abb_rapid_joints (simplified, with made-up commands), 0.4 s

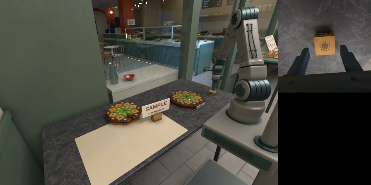R joints 39 26 -6 123 5 32 -77, 359 -285 920, 0 0 -100, 48 -88 0, 58. Torso joints 545. Base. Camera -89 812 1415, 72 -53 -44, -61 -79 -6
MoveAbsJ [38.9,25.6,-5.7,123.0,5.0,31.6,-76.7], v10, fine, tool0;
g_MoveTo 57.7;
Set_torso [545.1];
Set_base [0.0,0.0,0.0];

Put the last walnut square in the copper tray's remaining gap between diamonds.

MoveAbsJ [39.1,27.2,-5.5,122.9,5.2,30.1,-76.8], v20, fine, tool0;
